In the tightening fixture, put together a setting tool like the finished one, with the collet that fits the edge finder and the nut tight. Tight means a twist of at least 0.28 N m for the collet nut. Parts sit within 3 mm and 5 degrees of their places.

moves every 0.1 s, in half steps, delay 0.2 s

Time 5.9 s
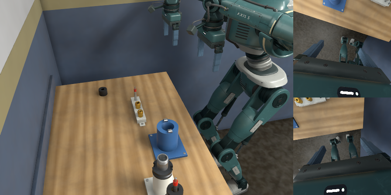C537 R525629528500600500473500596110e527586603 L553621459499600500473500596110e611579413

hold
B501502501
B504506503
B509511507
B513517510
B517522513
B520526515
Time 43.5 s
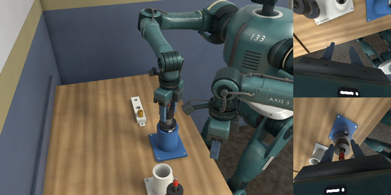C537 R516656427500600500552500585052e501597500 L544642374500600500534500594047e615590349

R500500500502386499500e500502500
R500500500502394499460
R500500500500434500460
R500500500500476500460
R500500500500496500490
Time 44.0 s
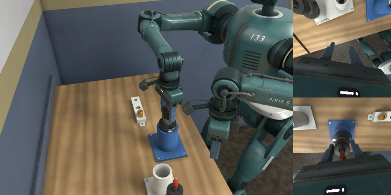C537 R516656427500600500451500587047e501598500 L544642374500600500534500594047e615590349

R500500500500508500490
R500500500500548500490
R500500500500592500500
R500500500500612500500
R500500500500616500500
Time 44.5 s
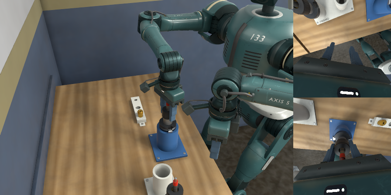C537 R516656427500600500455500589042e501599500 L544642374500600500534500594047e615590349

R500500500500616500500e503484498
R500500500500616500500
R500500500500616500500
R500500500500616503500
R500500500500616503500
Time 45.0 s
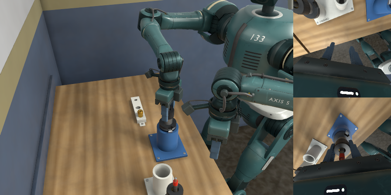C537 R516656427500600500557500582042e501596500 L544642374500600500534500594047e615590349

R500500500500616500500
R500500500498616501500
R500500500500616503500
R500500500501616502500
R500500500501616502500
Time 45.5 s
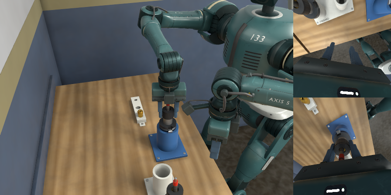C537 R516656427500600500599500488042e502594500 L544642374500600500534500594047e615590349

R500500500500616503500e505482496
R500500500500616503500
R500500500501616502500
R500500500501616502500
R500500500501616502500e508478497
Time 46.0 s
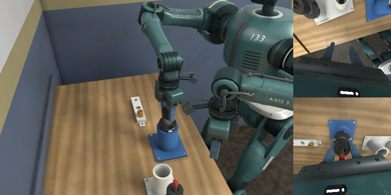C537 R516656427500600499535499406042e502590500 L544641374500600500534500594047e615590349

R500500500500616500500
R500500500500616500500
R500500500500608500510
R500500500500568500500
hold
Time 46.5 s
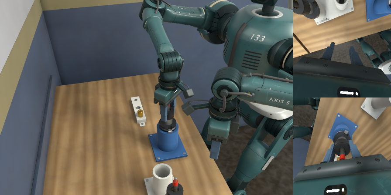C537 R516657427500600500433500425042e504585499 L544642374500600500534500594047e615590349

hold
hold
hold
R500500500500452500500
R500500500500404500500
R500500500502386499500
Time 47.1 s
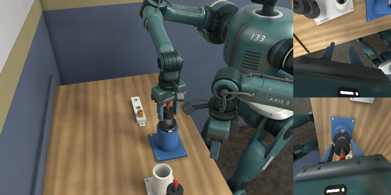C537 R516657427500600500414500448052e505584499 L544642374500600500534500594047e615590349

R500500500500384500500
R500500500500384500500
R500500500500384500500
R500500500500384500500e497510500
R500500500500384500500
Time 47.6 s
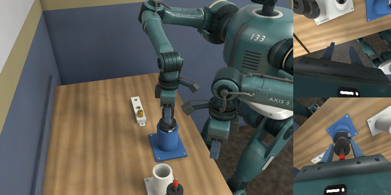C537 R516656427500600500498500400052e503589500 L544642374500600500534500594047e615590349

R500500500500384500500
R500500500502384499500
R500500500500384500500
R500500500500384500500
R500502500500384500500
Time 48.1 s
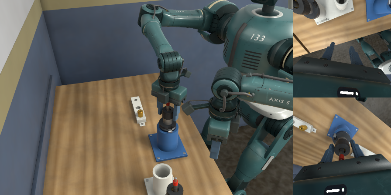C537 R516656427500600500588500452052e502593500 L544642374500600500534500594047e615590349

R499500498500384500500
R500500500502384499500
R500500500502384499500e500504500
R500500500500384500500
R500500500500386500500
